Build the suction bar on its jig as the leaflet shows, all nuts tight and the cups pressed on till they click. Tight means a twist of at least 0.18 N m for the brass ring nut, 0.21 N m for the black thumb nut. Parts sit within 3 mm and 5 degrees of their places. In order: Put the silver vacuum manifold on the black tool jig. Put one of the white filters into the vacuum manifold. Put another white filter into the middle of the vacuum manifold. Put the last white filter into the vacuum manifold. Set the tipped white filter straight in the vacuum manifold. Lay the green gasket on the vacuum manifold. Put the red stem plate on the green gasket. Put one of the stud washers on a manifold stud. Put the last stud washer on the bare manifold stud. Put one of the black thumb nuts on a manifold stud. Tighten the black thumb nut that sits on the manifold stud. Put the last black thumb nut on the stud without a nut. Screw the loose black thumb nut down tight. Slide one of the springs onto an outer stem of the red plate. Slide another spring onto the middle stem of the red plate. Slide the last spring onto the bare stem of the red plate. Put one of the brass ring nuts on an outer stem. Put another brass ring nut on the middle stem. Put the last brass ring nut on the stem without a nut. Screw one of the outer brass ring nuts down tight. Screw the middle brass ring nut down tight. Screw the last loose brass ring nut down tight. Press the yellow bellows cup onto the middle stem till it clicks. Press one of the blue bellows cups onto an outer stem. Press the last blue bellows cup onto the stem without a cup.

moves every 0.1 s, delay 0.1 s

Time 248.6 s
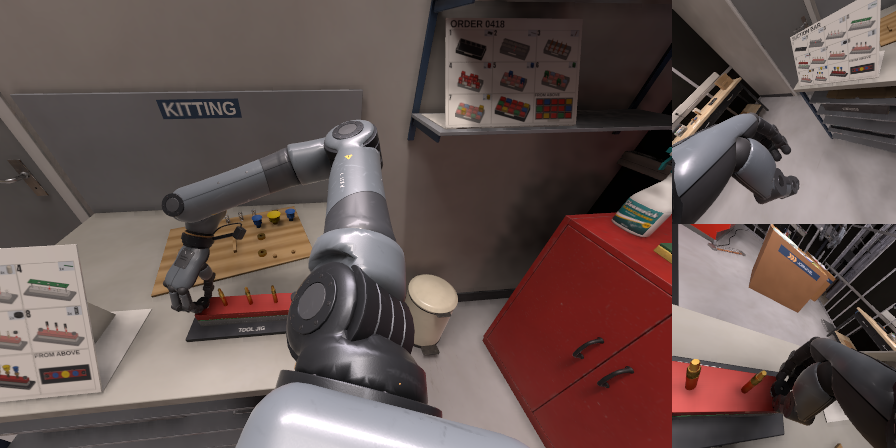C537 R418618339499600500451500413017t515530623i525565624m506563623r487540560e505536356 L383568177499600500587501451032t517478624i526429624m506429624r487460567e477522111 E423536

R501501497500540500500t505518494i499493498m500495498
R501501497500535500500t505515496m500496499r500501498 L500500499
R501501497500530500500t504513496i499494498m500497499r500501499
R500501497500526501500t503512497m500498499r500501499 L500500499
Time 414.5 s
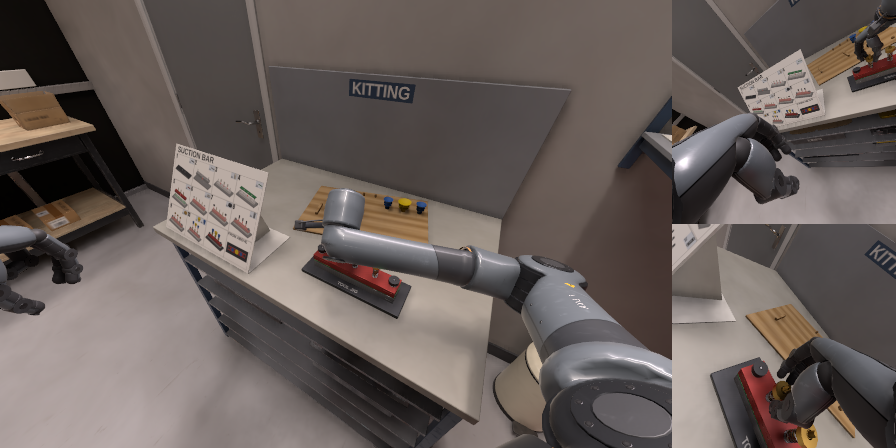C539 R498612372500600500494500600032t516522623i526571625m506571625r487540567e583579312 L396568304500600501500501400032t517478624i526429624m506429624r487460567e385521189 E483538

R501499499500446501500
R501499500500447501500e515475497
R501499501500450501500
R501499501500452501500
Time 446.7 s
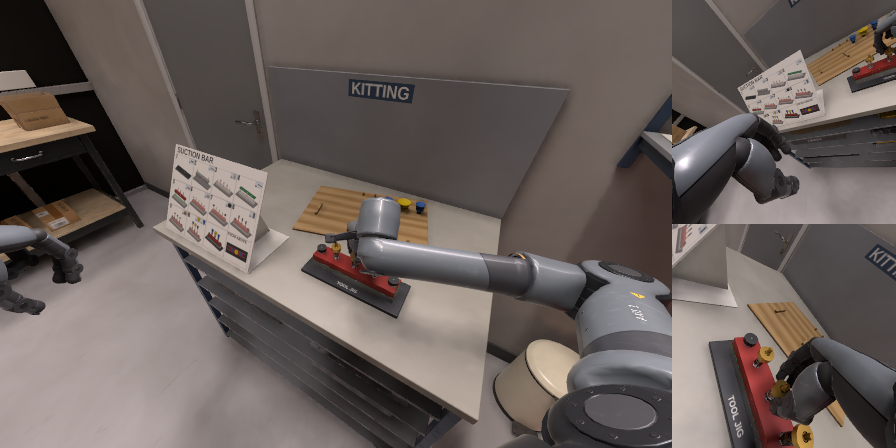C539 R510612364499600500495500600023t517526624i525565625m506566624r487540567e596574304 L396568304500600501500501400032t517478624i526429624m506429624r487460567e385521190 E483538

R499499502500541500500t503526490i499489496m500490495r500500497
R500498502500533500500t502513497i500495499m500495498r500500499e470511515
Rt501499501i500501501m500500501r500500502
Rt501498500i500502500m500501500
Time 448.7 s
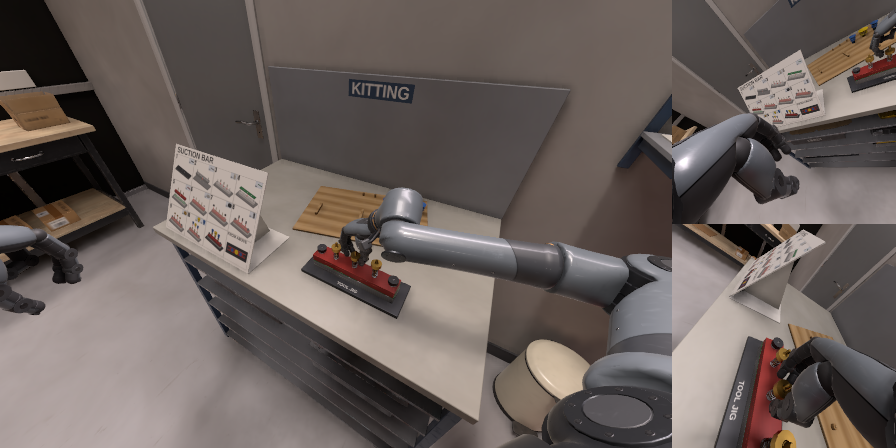C539 R510612364501600500432501573031t516523624i526571624m506571625r487540567e604564299 L395568304500600501500501400032t517478624i526429624m506429624r487460567e385521190 E483538

R500498500500475502500
hold
R500500500500499500500
Rt500504500i500498501m500496500
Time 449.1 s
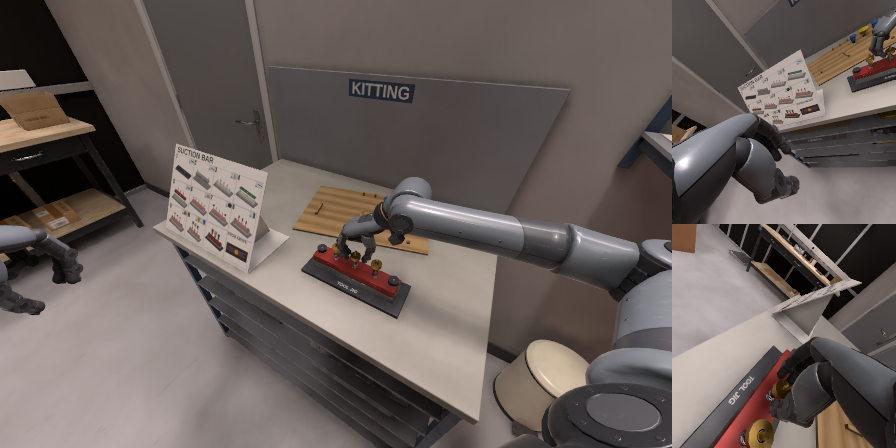C539 R510612363499600500409499541031t516523624i526571624m506571625r487540567e604560300 L395568304500600501500501400032t517478624i526429624m506429624r487460567e385521189 E483538

Rt500505500i499493501m500490500
Rt500505500i499490500m500494500
Rt500504500i499493500m500494500
Rt501508498i500496498m500495497
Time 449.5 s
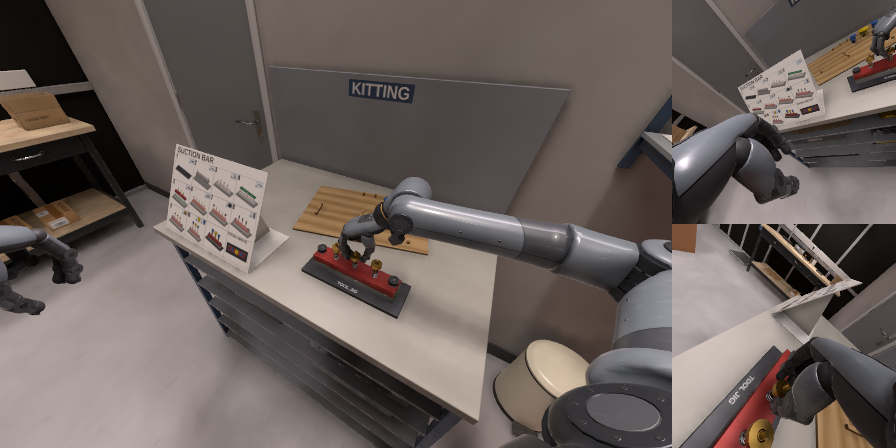C539 R510612364499600500409499541022t517527624i525565625m506565625r487540567e604560300 L395568304500600501500501400032t517478624i526429624m506429624r487460567e385521189 E483538

Rt502520493i499491496m500489495r500500497
Rt503528489i499487495m500486493
Ri499487496r500500497
R500499500500504500500t503527490i499486496m500485494r500500497
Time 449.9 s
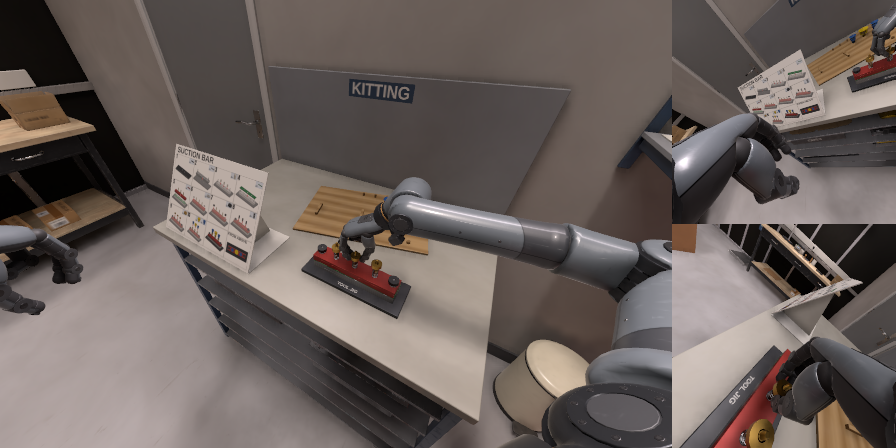C539 R510612364499600500409499541017t517529623i525563624m506564624r487540564e604560300 L395568304500600501500501400032t517478624i526429624m506429624r487460567e385521189 E483538

R499499500500521500500r500500497e503507495
R499499500500538500500r500500497e502524492
R500499501500548500500t504529489i499486495m500484493r500500497
R500499501500553500500t505531487i499485494m500483492
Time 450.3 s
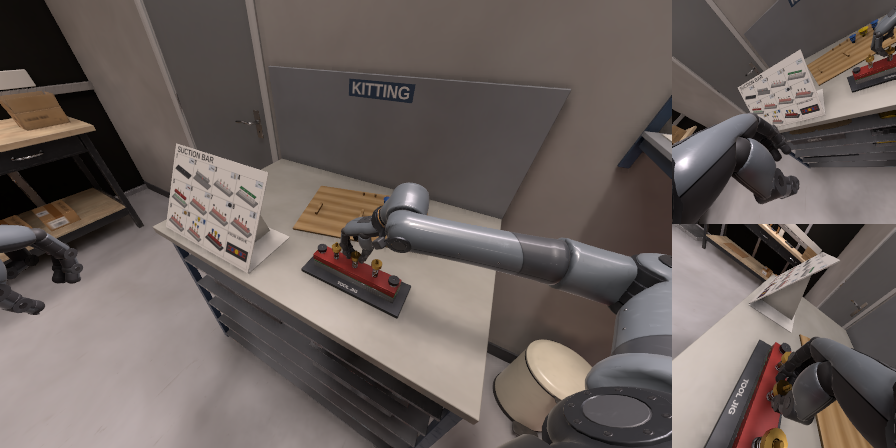C539 R510612364499600499438500578017t516529623i525562624m506564625r487540560e604567298 L395568304500600501500501400032t517478624i526429624m506429624r487460567e385521190 E483538

R500499501501555499500t505532486m500482491r500501498
R500499502501555499500t506528489i499487495m500484493r500501498
R501498502501540500500t508530488i499487495m500483492
R501498501500518500500t511529489i499488496r500501499
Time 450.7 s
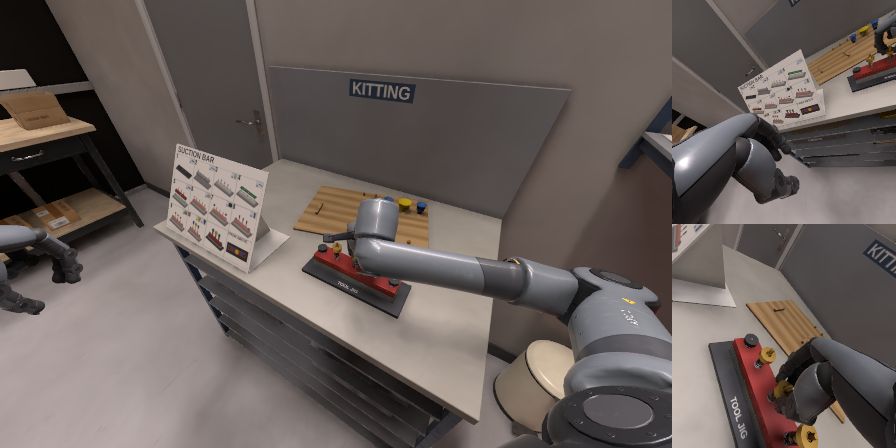C539 R510612364499600500502500600017t511529623i525561624m506564625r487541558e596577303 L396568304500600501500501400032t517478624i526429624m506429624r487460567e385521190 E483538

R502498501t512528490i499490497m500484493
Rr500501499
Rt511525492i499491497m500486494r500501499
Rt505511498i500496499m500493498
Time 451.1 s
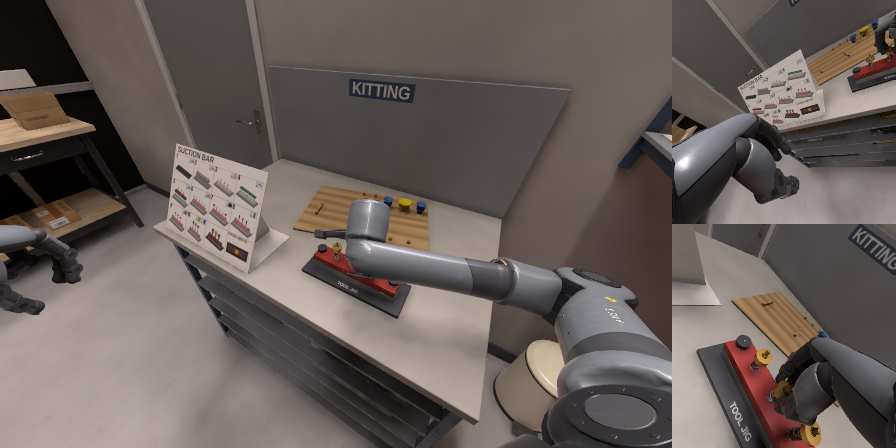C539 R510612364499600500509500600017t512529623i525561624m506564625r486542556e592579305 L396568304500600501500501400032t517478624i526429624m506429624r487460567e385521189 E483538

Rt499500500i500500499m500499500r500499501
Rt499499500i500501500m500501500r500499501
Rt499499500i500501500m500502500
Rt500499499i500501500m500503500
Rt500497499i500503499m500504499
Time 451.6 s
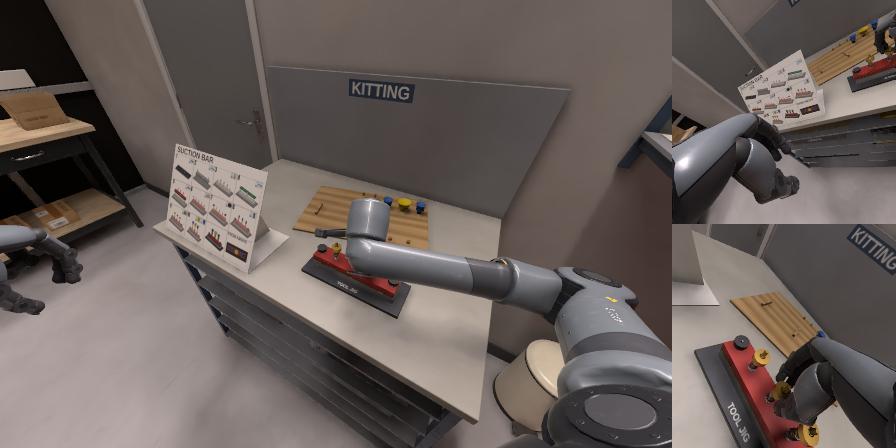C539 R510611364499600500510500600022t510526623i525564624m506565625r487542557e592579305 L395568304500600501500501400032t517478624i526429624m506429624r487460567e385521189 E483538

R499500499t503495500i501507500m500505500r500499504
Rt505497501m500504500r500499505
Rm500502500r500499505 L500500499
R500500500t503500500r500500506
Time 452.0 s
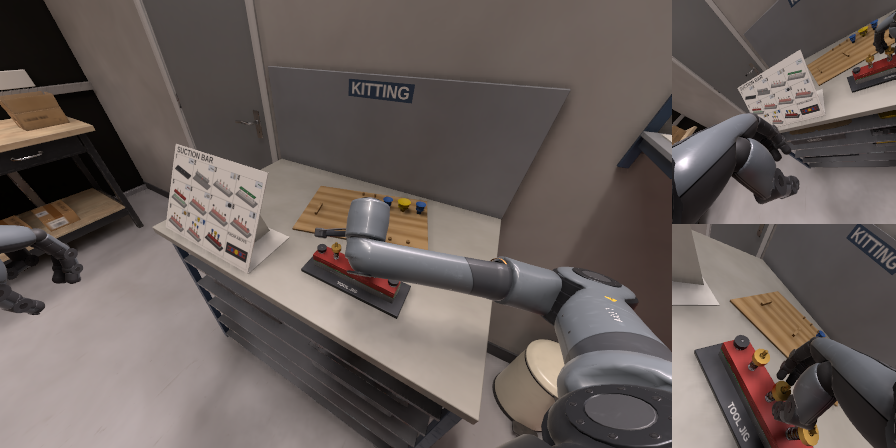C539 R510611364499600500510500599032t514522623i526570624m506571625r487541561e592579305 L395568304500600501500501400032t517478624i526429624m506429624r487460567e385521189 E483538

hold
Rt501500500r500500503
Rt501500500
hold
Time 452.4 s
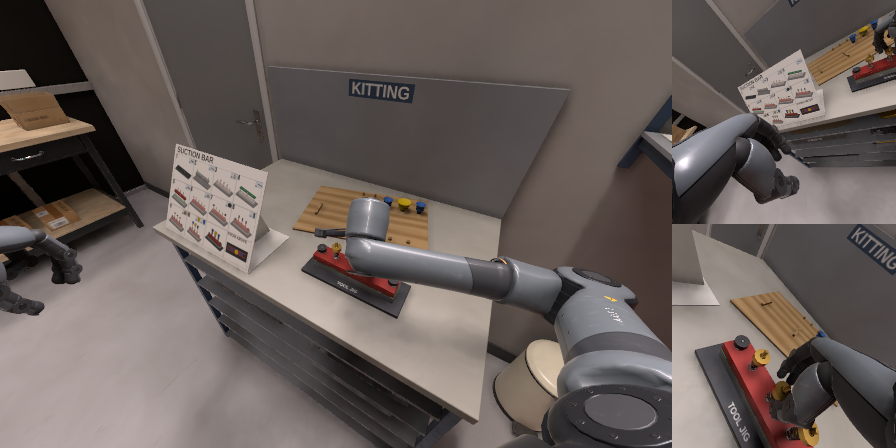C539 R510611364499600500510500600032t516522623i526571624m506571625r487540566e592579305 L395568304500600501500501400032t517478624i526429624m506429624r487460567e385521189 E483538

hold
L501499501
R500500500500498500500
R500500500500482500500 L500500500
R500501499500461500500
R502500499500449500500
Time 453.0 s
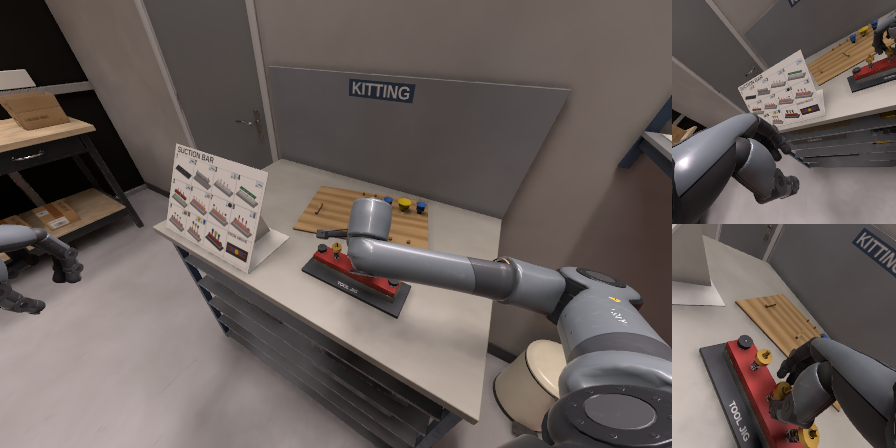C539 R510612364499600500499500600032t517522623i526571624m506571625r487540566e594578304 L396568304500600501500501400032t517478624i526429624m506429624r487460567e385521189 E483538

R502499498500445501500
R501499499500447501500e517467492
R501499500500451501500
R501499502500453501500
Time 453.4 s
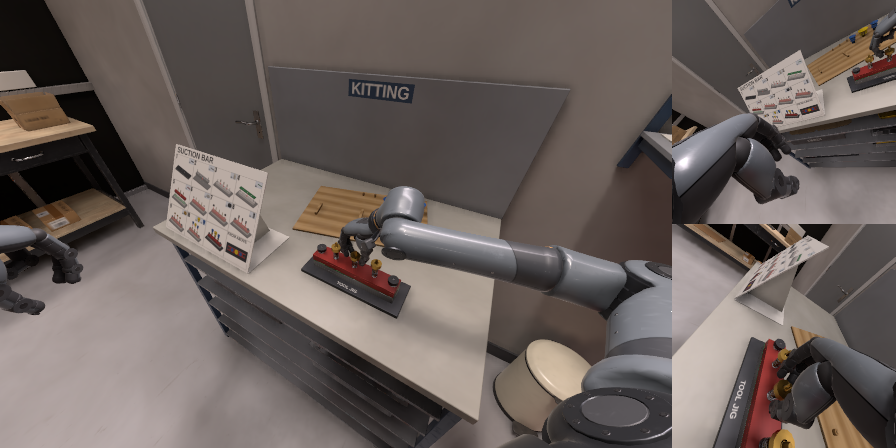C539 R510612363500600500429501570032t517522623i526571624m506571625r487540566e603566299 L395568304500600501500501400032t517478624i526429624m506429624r487460567e384521190 E483538

R501499501500453501500
R500498500500455502500
R499498500500471502500
hold
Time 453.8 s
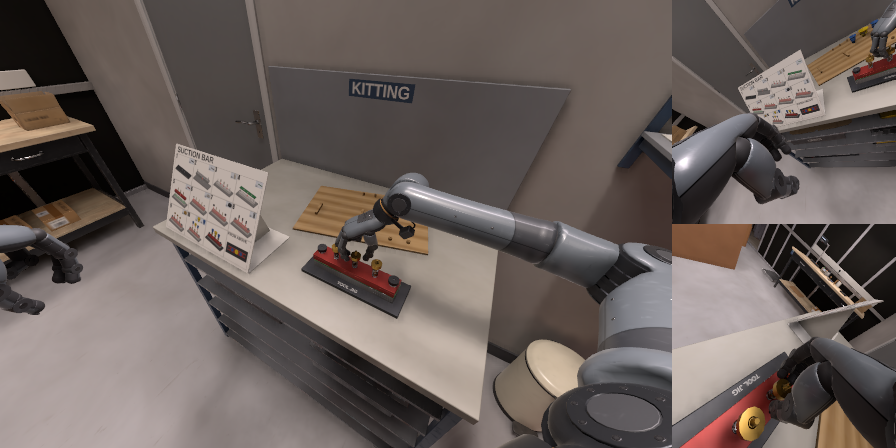C539 R511612364500600501400500509032t517522623i526571624m506571625r487540566e600564303 L396568304500600501500501400032t517478624i526429624m506429624r487460567e385521189 E483538

R500499499
Rt500502500i500498500m500497500
Rt500508500i499492500m500492500
Rt500503500i500497500m500498500
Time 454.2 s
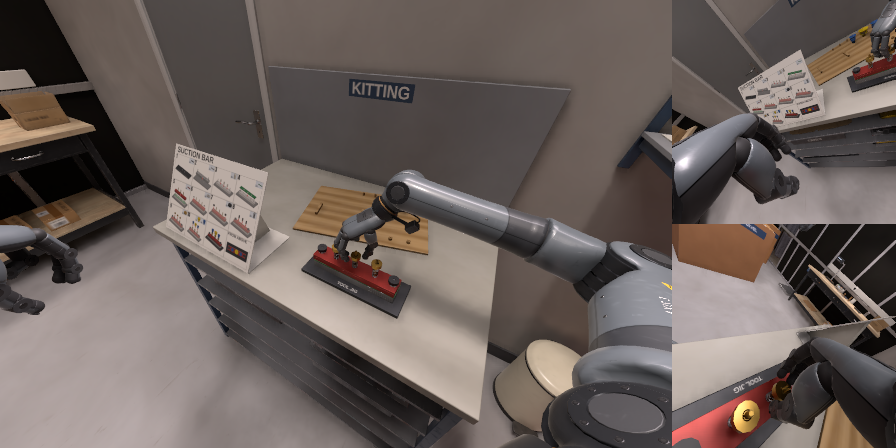C539 R510611364499600501400499500031t517522623i526571624m506571625r487540566e599565305 L396568304500600501500501400032t517478624i526429624m506429624r487460567e385521190 E483538

Rt501510498i500495499m500495498r500500499
Rt503524492i499490496m500490495r500500497
Rt505537484i499483494m500483492
R499500500500503500500t505537483i499482494m500484493r500500497
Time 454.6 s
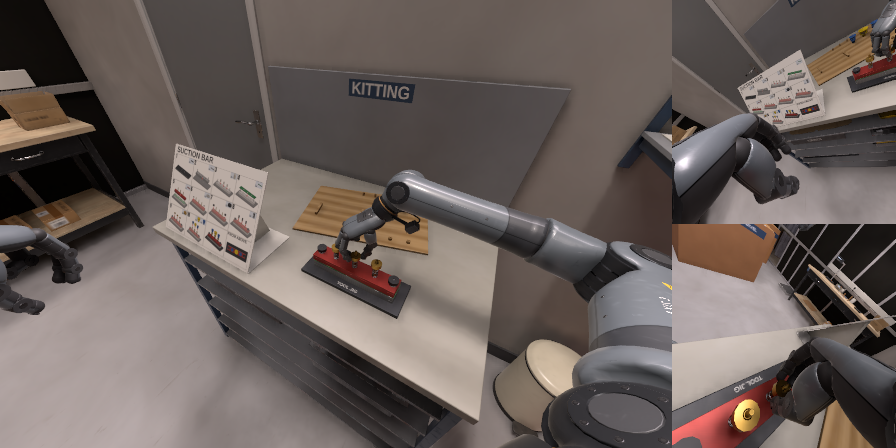C539 R510611364499600500400499500019t517528623i525565624m506564623r487540565e599565304 L396568304500600501500501400032t517478624i526429624m506429624r487460567e385521189 E483538

R499500500500520499500t505537483i498481494m500483493r500500497
R498500500500538499500i498481493
R498500500500546500500t508537483r500500497e513498485
R498500501500546501500i499483494e506520487 L499500500
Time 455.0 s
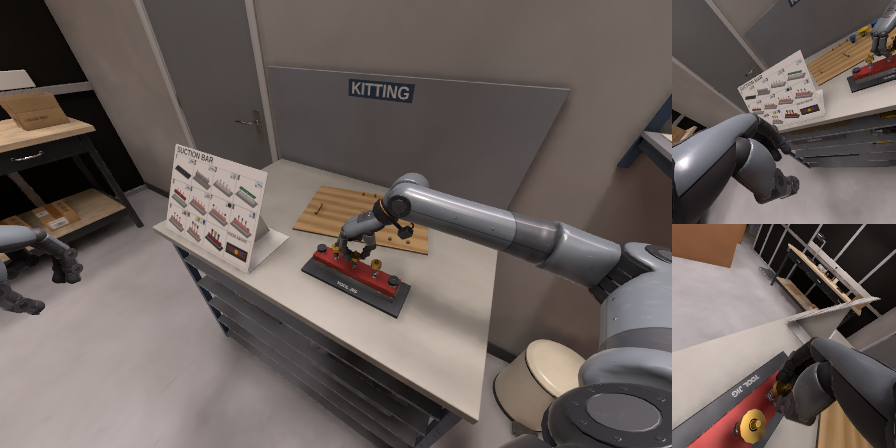C539 R510611364500600500404500529017t512530622i525563624m506564623r487540561e602563301 L396568304500600501500501400032t517478624i526429624m506429624r487460567e385521190 E483538

R498499502501539501500t515536484i499486495r500501497e501526491
R501499503501523500500t513535484i499490496 L500500502
Rt512534486i499493497m500482492r500501498
R502499503500502500500t512533486r500501498
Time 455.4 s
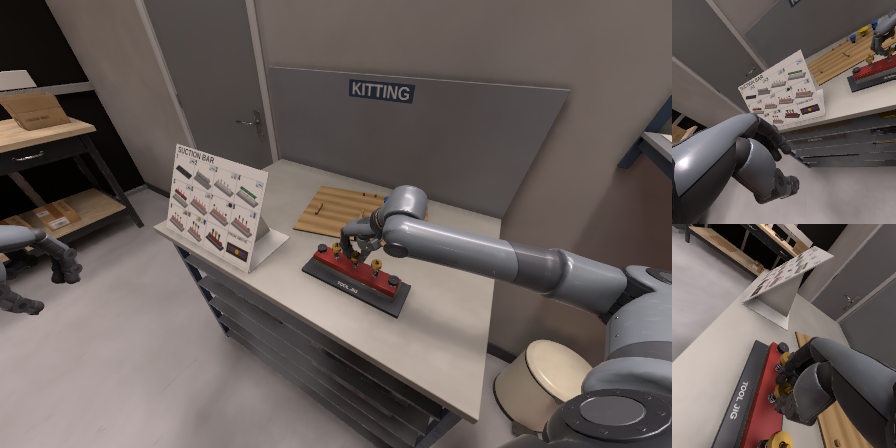C539 R510612363499600500431499573016t512529623i525559623m506566624r487541558e604570298 L395568304500600501500501400032t517478624i526429624m506429624r487460567e385522190 E483538

R501499503t512532487m500483492r500501499
Rr500501499
Rt508520494i500495498m500490496
Rt501504500i500499500m500498500r500499500
Rt499500500i500501500m500501500
Rt500499500i500502500m500502500
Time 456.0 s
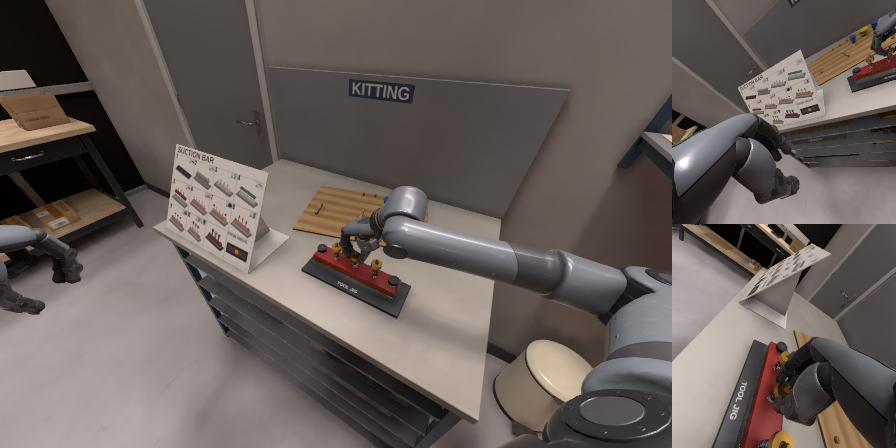C539 R510611363499600500432499573018t513528623i525560623m506566624r486542556e604570298 L395568304500600501500501400032t517478624i526429624m506429624r487460567e385521190 E483538

R502500502t500499499i500502500m500502500
Rt501499499i500502500m500503500
Rt502495500i501506501m500505500r500500503
Rt504495500i501508501m500503500r500499505
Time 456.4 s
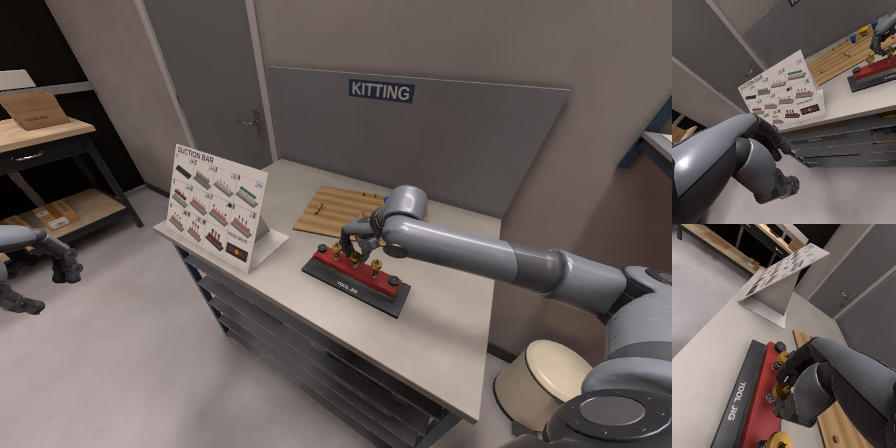C539 R510611364499600500433499574024t512525623i525564623m506568624r487542557e604570297 L395568304500600501500501400032t517478624i526429624m506429624r487460567e385521190 E483538

Rt504497501i501508501r500500507
Ri500503500r500499506
Rt501501500r500499505
Ri500499500
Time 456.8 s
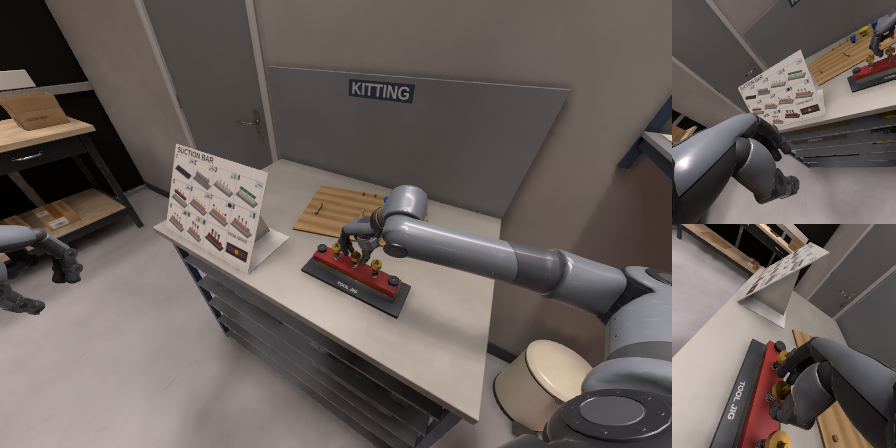C539 R510611364499600500433499574034t516521623i526572624m506571624r487541563e604570297 L395568304500600501500501400032t517478624i526429624m506429624r487460567e385521190 E483538

Rt500501500
hold
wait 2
R500500499500496500500
R500500499500479500500
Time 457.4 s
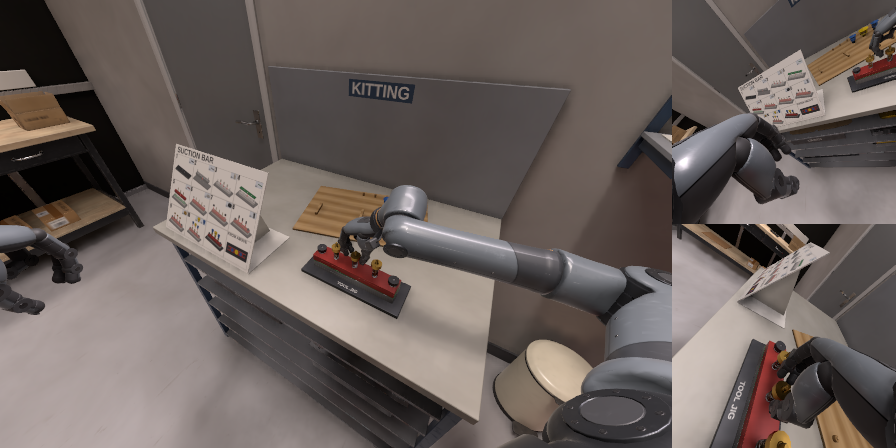C539 R510611364499600500432499573032t516522623i526571624m506571624r487540566e604570297 L395568304500600501500501400032t517478624i526429624m506429624r487460567e385521190 E483538

R501500500500461499500
R502500501500453500500
R501499501500450501500
R500499500500449501500
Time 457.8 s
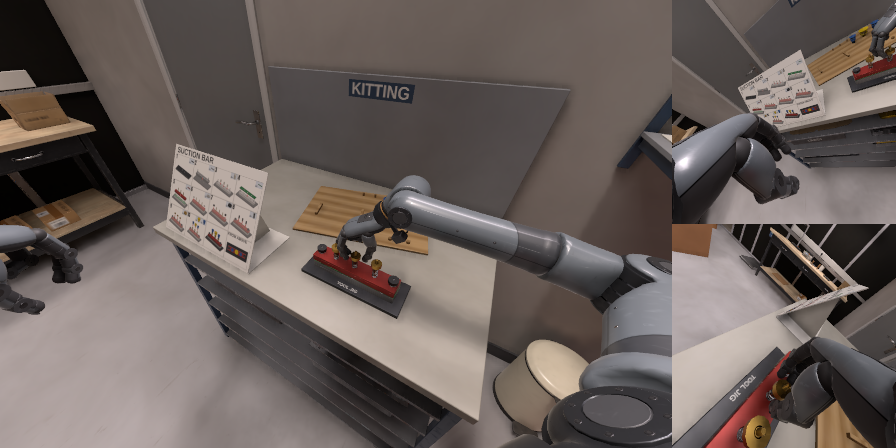C539 R511612364500600500403500525032t516522623i526571624m506571624r487540566e602567300 L395568304500600501500501400032t517478624i526429624m506429624r487460567e385521190 E483538

R500499500500447500500
R500499500499444500500
R500499500499444500500e457497532
R500499500499457500500
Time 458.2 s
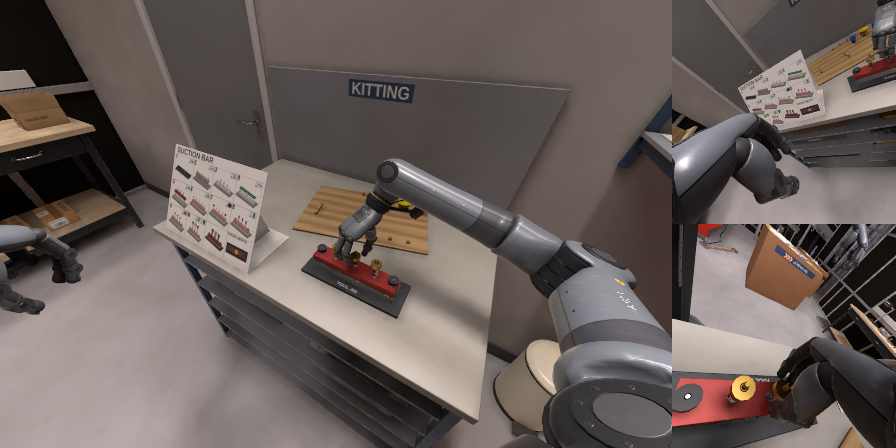C539 R511611364499600501415499448032t516522623i526571624m506571624r487540566e589571311 L395568304500600501500501400032t517478624i526429624m506429624r487460567e385521190 E483538

R500498500500479499500
R500499499500494499500
hold
Rt500505500i500495500m500495500
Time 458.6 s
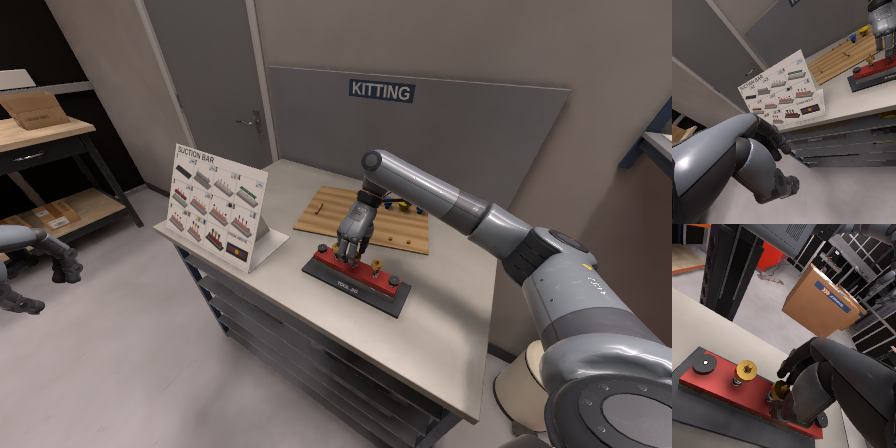C539 R511611364499600500433500426032t516522623i526571624m506571624r487540566e580569317 L395568304500600501500501400032t517478624i526429624m506429624r487460567e385521190 E483538

R500501500t500511500i499490500m500489500
Rt501505499i500498499m500498499
Rt502517495i499493498m500493497r500501498
Rt504531488i499486495m500487494r500500497
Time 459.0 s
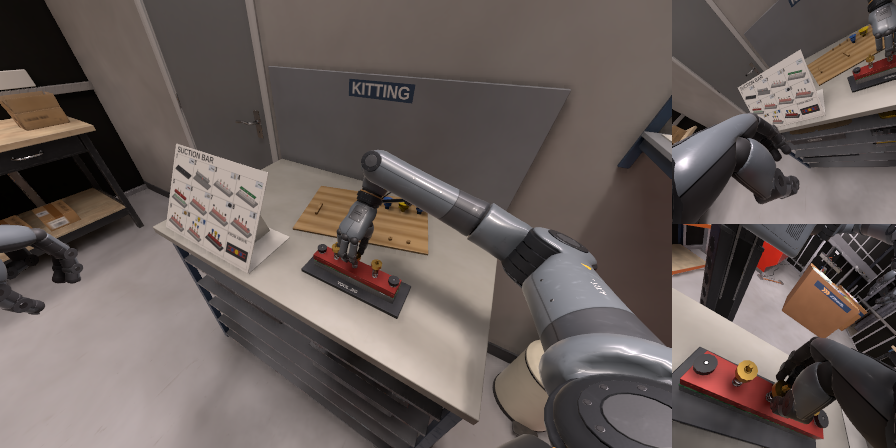C539 R511611364499600500433500426022t517527623i525566624m506566624r487540566e580569317 L395568304500600501500501400032t517478624i526429624m506429624r487460567e385521190 E483538

Rt505538482i498481493m500482492
R499499499500512500500r500500497
R499500499500534500500t506537482i498481493m500482492r500500497 L500500499
R499500499500550500500
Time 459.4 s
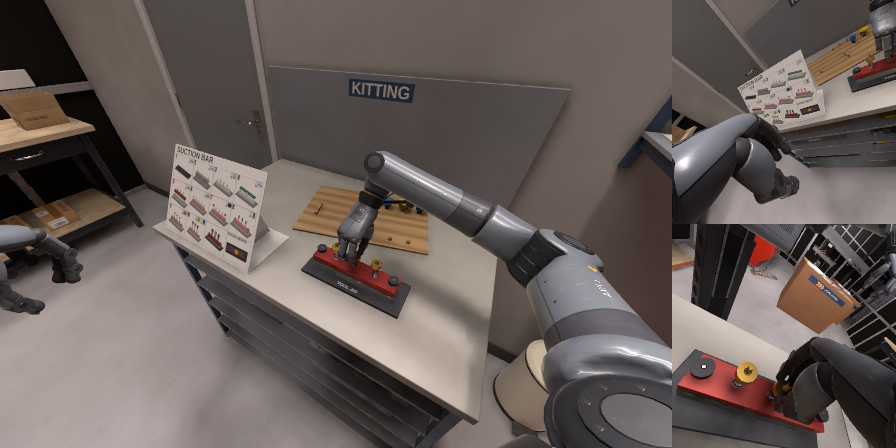C539 R511611364500600500423500436017t514531623i525565624m506564623r487540562e582569316 L395568304500600501500501400032t517478624i526429624m506429624r487460567e385521189 E483538

R498500498500555500500r500500497e541490471
R497500499500543501500t513537483i499483494 L499500499
R498499499500521501500t517535484r500501497
R499499499t519534485i499485495m500485493
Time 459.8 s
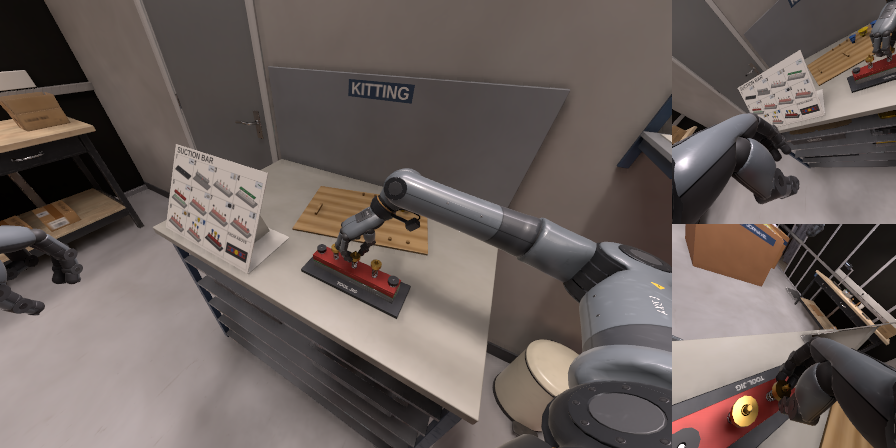C539 R510612364499600500400499497015t506531622i525563623m506563623r487540559e597567306 L395568304500600501500501400032t517478624i526429624m506429624r487460567e384521189 E483538

Rt519532487i499486496m500486494
Rt517531487i499487496m500487494r500501499
R499500500501511500500t511530488i499489496m500488495
R499500501500531499500t509529489r500501499
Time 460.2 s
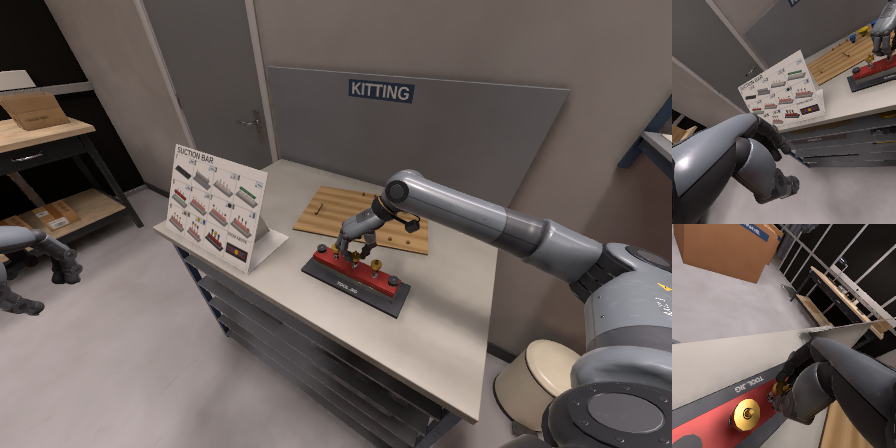C539 R510611363499600500400499500017t516529623i525562624m506564624r487542557e598566305 L395568304500600501500501400032t517478624i526429624m506429624r487460567e385521189 E483538

R499500501500538500500t509528489i499490497m500489495r500501499 L500500500
R499500501501524501500m500488495 L500500501
Rt511529489i499488496m500488495
R499500500500502500500t509531487i499487495m500487494
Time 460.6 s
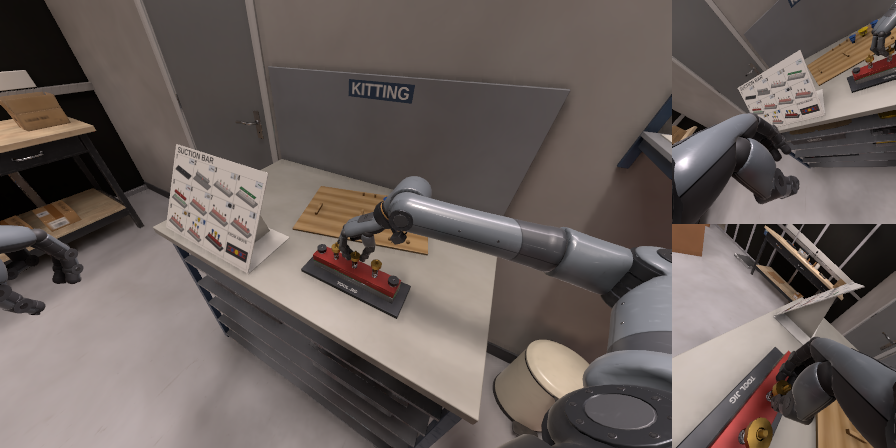C539 R510611363499600500408499538016t520530623i525562624m506564624r486543556e603563300 L396568304500600501500501400032t517478624i526429624m506429624r487460567e384521190 E483538

Rt503531486i499487495m500485493
hold
R500500501500506499500t501533485i499487495m500484493
R499500501500523499500e502511495
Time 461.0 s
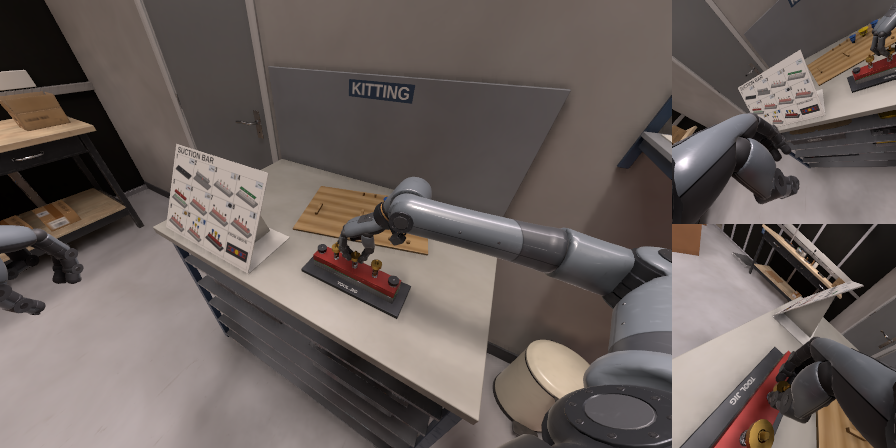C539 R510611363499600500408499540015t522531623i525562624m506564624r486543556e603563300 L396568304500600501500501400032t517478624i526429624m506429624r487460567e385521190 E483538

R499500502500538500500e500527492
R500499503501530501500i499488496
Rt506532486i499490497
Rt508531487i499492497
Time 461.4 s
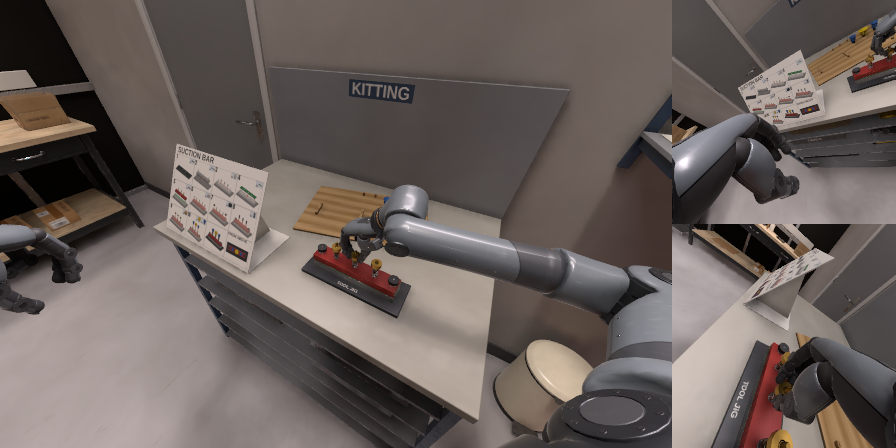C539 R510611363498600500430499571016t514531623i525560623m506567625r486543556e604570298 L396568304500600501500501400032t517478624i526429624m506429624r487460567e385522190 E483538

Rt509530487
Rt507524491i500494498m500485494
Rt503510497i500498499m500494498
Rt499500500i500501500m500501500
Rt500499500
Ri500502500m500502500
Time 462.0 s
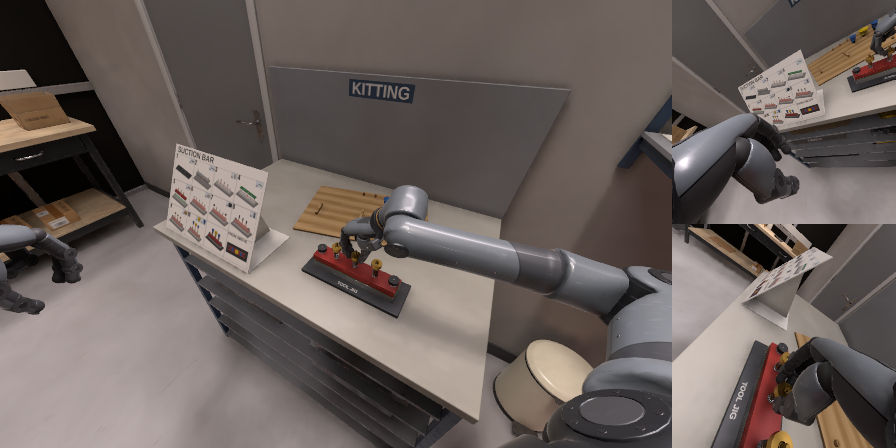C539 R510611363498600501430498572020t514527623i525561623m506567625r486543556e604570297 L396568304500600501500501400032t517478624i526429624m506429624r487460567e385521190 E483538

R501500502t500500499i500502500m500503500
Rt500496499i500505500m500505500r500500501
Rt502494500i501508501r500499505
Rt503495501i501510501m500501500
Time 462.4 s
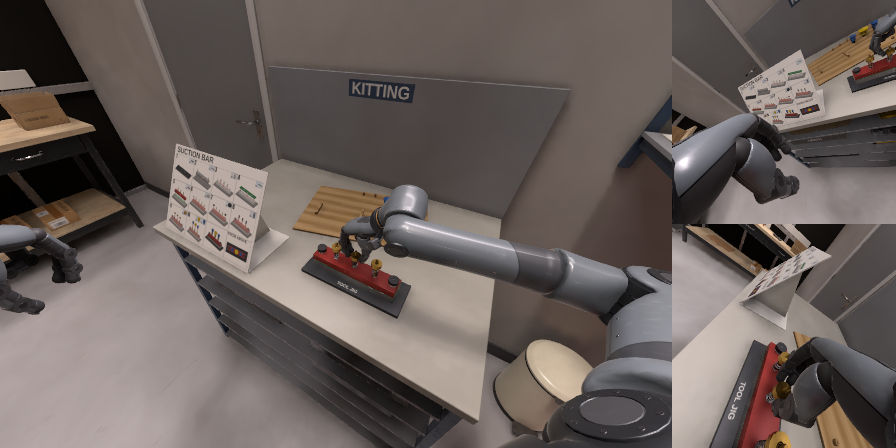C539 R510611364499600501431498572027t514524623i525565623m506571625r486543557e604570297 L396568304500600501500501400032t517478624i526429624m506429624r487460567e385521190 E483538

Rt502498501i500505501m500499500r500499505
Rt501501501r500499505
Rt500502500i500499500r500499505
Rr500499504
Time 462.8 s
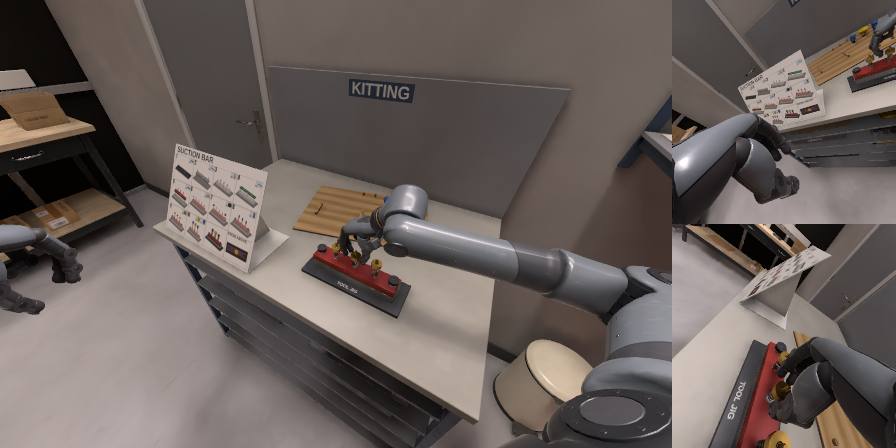C539 R510611364499600501431499572033t516521624i526572625m506571625r487541564e604570297 L396568304500600501500501400032t517478624i526429624m506429624r487460567e385521190 E483538

hold
hold
hold
R501500500499496500500
R501501499499479499500
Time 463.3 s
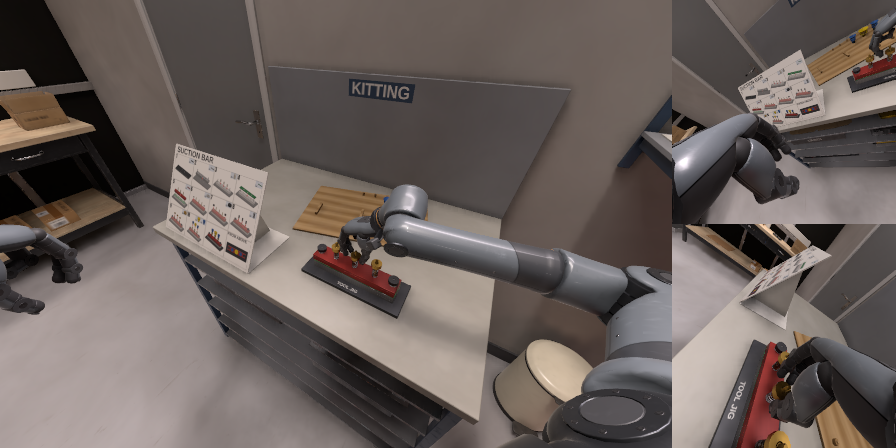C539 R510611364499600501431499572032t516523624i526571624m506571625r487540567e604570297 L396568304500600501500501400032t517478624i526429624m506429624r487460567e385521190 E483538

R502501500500462499500
R502500501500454500500
R501499501500450501500
R500499500500448501500
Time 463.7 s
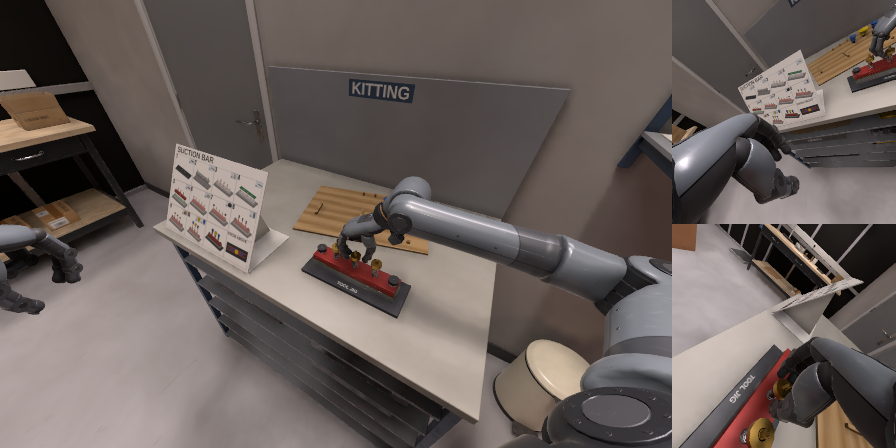C539 R511612364500600500403500524032t516523624i526571624m506571625r487540567e600568302 L396568304500600501500501400032t517478624i526429624m506429624r487460567e385521190 E483538

R500498500500446501500
R500499500499445500500
R500499500499444500500e457497531
R500499501500457500500
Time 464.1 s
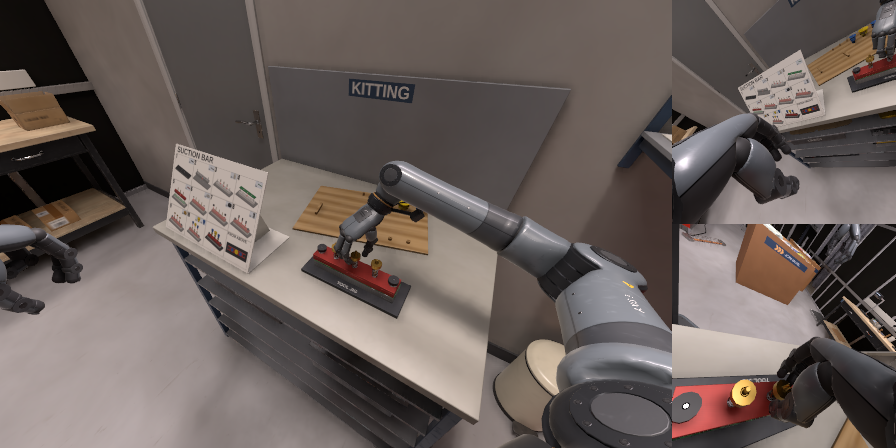C539 R511611364499600501411499455032t516523624i526571624m506571625r487540567e589571311 L396568304500600501500501400032t517478624i526429624m506429624r487460567e385521189 E483538

R500498501500479499500
R500500499
hold
R501500500500500500500t500505500i500495500m500494500
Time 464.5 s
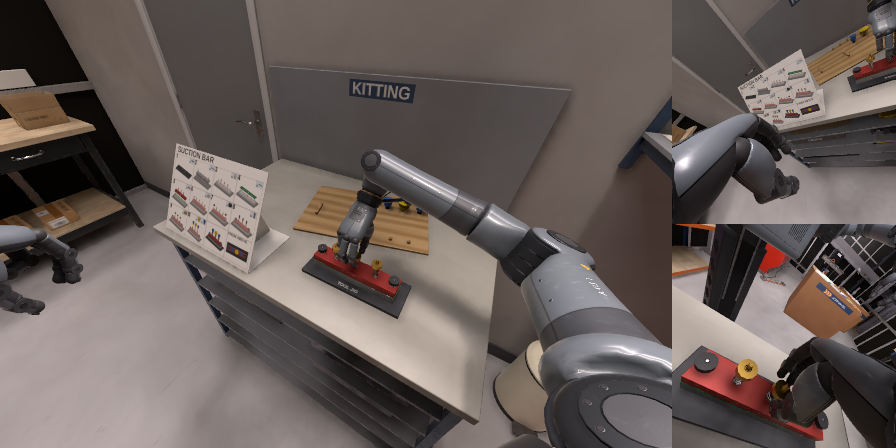C539 R511611364499600500435500424032t516523624i526571624m506571625r487540567e580569317 L396568304500600501500501400032t517478624i526429624m506429624r487460567e385521189 E483538

R500500500t500510500i499490500m500489500
Rt501505499i500498500m500498499
Rt502516495i500494498m500493497r500500498
Rt504529488i499489495m500488493r500500497
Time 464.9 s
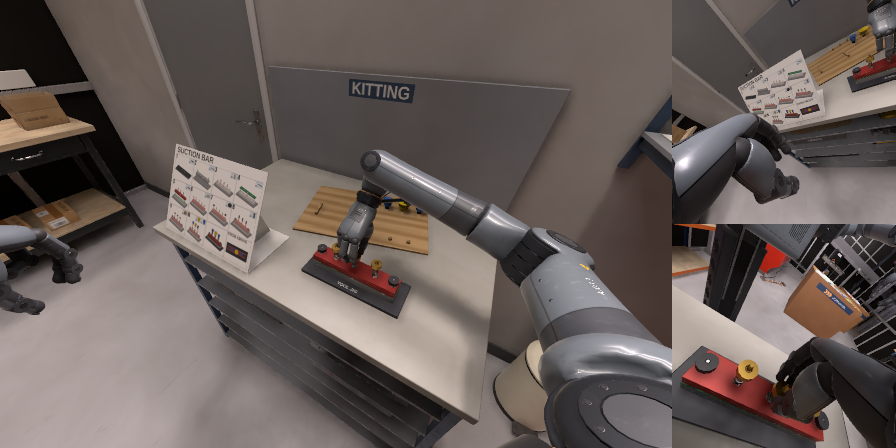C539 R511611364499600500435500424021t516528624i525565625m506566625r487540567e580569317 L396568304500600501500501400032t517478624i526429624m506429624r487460567e385521189 E483538

Rt502524492i499490497m500489496
R499499499500512500500m500489495r500500497
R499499498500535500500t503524491i499490497m500488495r500500497
R499500498500550500500t505528488i499488496m500487494e541495474
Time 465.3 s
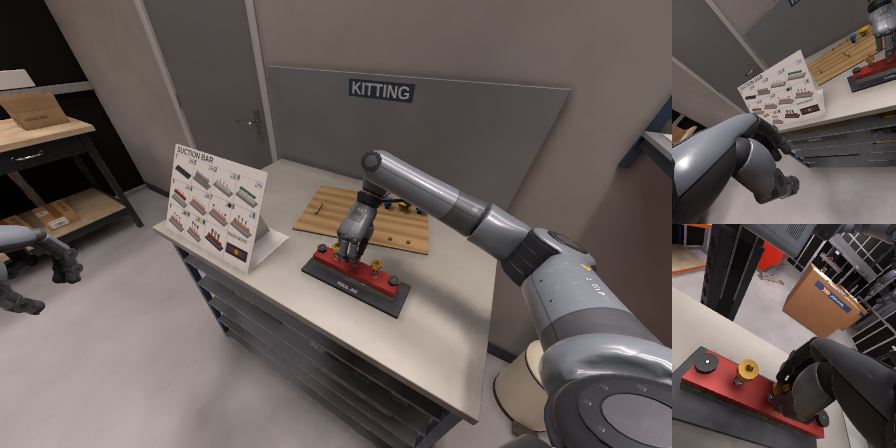C539 R511612364500600500430500429018t516530623i525565624m506565624r487540563e581570316 L396568304500600501500501400032t517478624i526429624m506429624r487460567e385521189 E483538

R498500499500555500500t508532486i499486495m500485494r500500497 L500500499
R498499499500543501500t511535483i499484494m500483492
R498499498500521502500t514535484r500501497
Rm500485493
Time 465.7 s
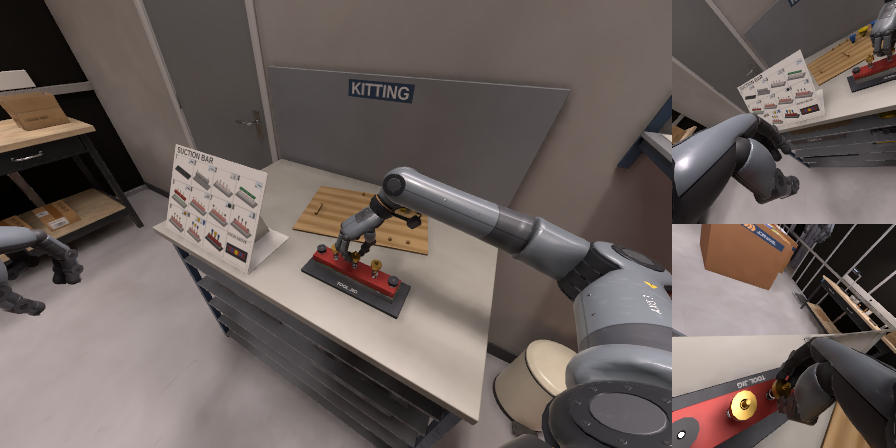C539 R510612364500600500400500492015t508532622i525564623m506563623r487540560e596567306 L395568304500600501500501400032t517478624i526429624m506429624r487460567e385521189 E483538

Rt518535484r500501498
R499499498
R499499498500512499500t519534484m500487494r500501499
R499500499500532499500
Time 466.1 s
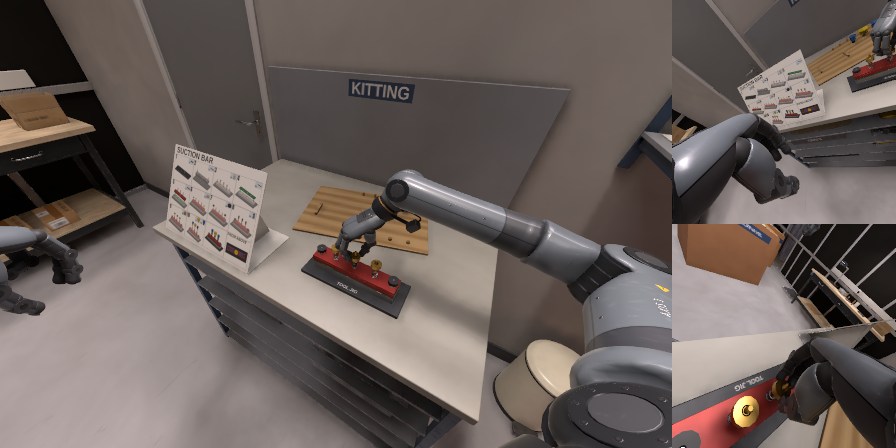C539 R511612363499600500400499498016t508531622i525564623m506563623r487541557e599566304 L395568304500600501500501400032t517478624i526429624m506429624r487460567e385521189 E483538

R499499499501538500500 L500499499
R499499500501523501500
hold
Rt514536482m500485493r500501499
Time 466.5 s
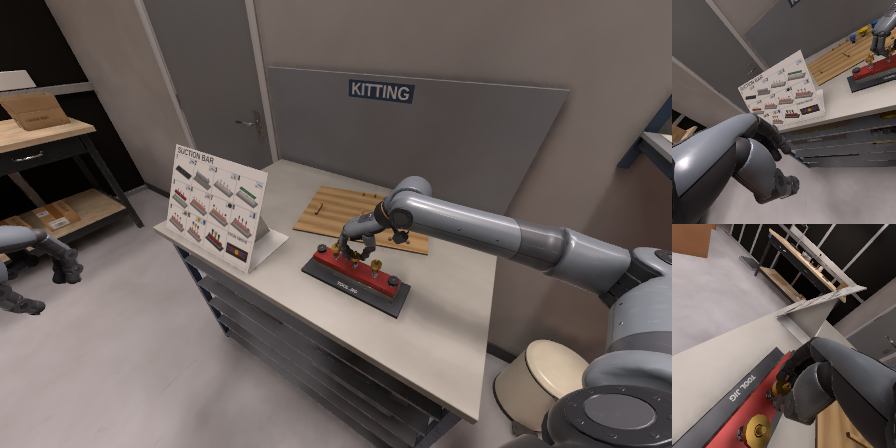C539 R511612364499600500407499536017t513531622i525564623m506564623r487542557e603564300 L395568304500600501500501400032t517478624i526429624m506429624r487460567e384521190 E483538

hold
R498500499500508499500
R497500499499526499500e502514494
R496499499500538500500e499529492
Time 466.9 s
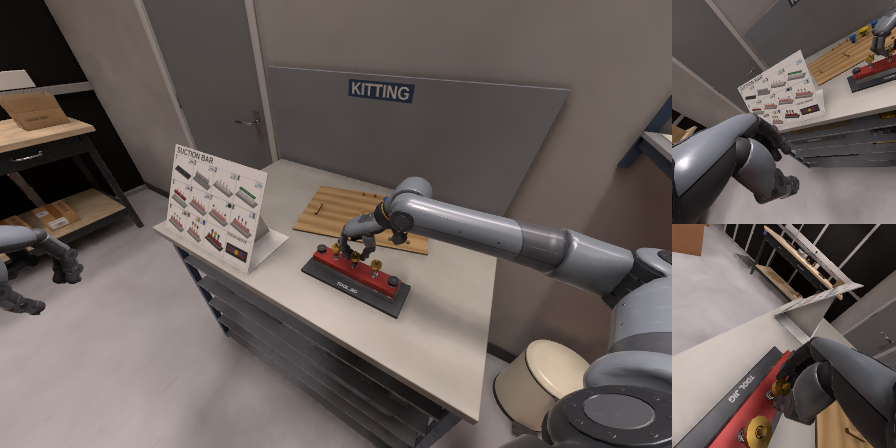C539 R511612364499600501408499540017t514531622i525565623m506564623r486543556e603563299 L395568304500600501500501400032t517478624i526429624m506429624r487460567e384521189 E483538

R496498498500528501500i498481493m500489496
hold
R497499500 L498501499
hold
